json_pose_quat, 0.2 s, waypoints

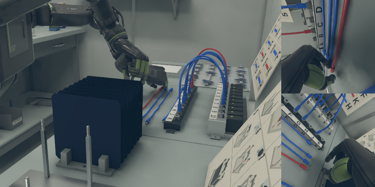R 462 -37 124, -7 -25 -97, 96 -29 1, 8, tips 15 30 124, 15 63 126, 6 43 74, -10 40 66, -22 39 59. L 562 301 18, 19 79 -58, -97 24 0, 8, tips 15 -31 124, 15 -63 125, 6 -43 74, -10 -40 66, -22 -39 59. Base. Camera 475 -964 391, 1 95 -31, 100 0 2
{"right": {"position": [0.462, -0.037, 0.124], "rotation": [0.080, 0.795, 0.592, -0.103], "gripper": 0.008, "thumb": [0.015, 0.030, 0.124], "index": [0.015, 0.063, 0.126], "middle": [0.006, 0.043, 0.074], "ring": [-0.010, 0.040, 0.066], "little": [-0.022, 0.039, 0.059]}, "left": {"position": [0.562, 0.301, 0.018], "rotation": [0.359, -0.549, 0.700, 0.284], "gripper": 0.008, "thumb": [0.015, -0.031, 0.124], "index": [0.015, -0.063, 0.125], "middle": [0.006, -0.043, 0.074], "ring": [-0.010, -0.040, 0.066], "little": [-0.022, -0.039, 0.059]}, "base": [0.000, 0.000, 0.000]}

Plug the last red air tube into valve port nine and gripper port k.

{"right": {"position": [0.461, -0.037, 0.124], "thumb": [0.015, 0.031, 0.124], "middle": [0.006, 0.044, 0.074], "ring": [-0.010, 0.041, 0.065], "little": [-0.021, 0.039, 0.059]}, "left": {"position": [0.556, 0.302, 0.013], "rotation": [0.359, -0.548, 0.700, 0.283], "gripper": 0.007, "thumb": [0.014, -0.031, 0.124], "index": [0.015, -0.064, 0.125], "middle": [0.006, -0.043, 0.073], "ring": [-0.010, -0.040, 0.065], "little": [-0.021, -0.038, 0.059]}, "base": [0.000, 0.000, -0.001]}
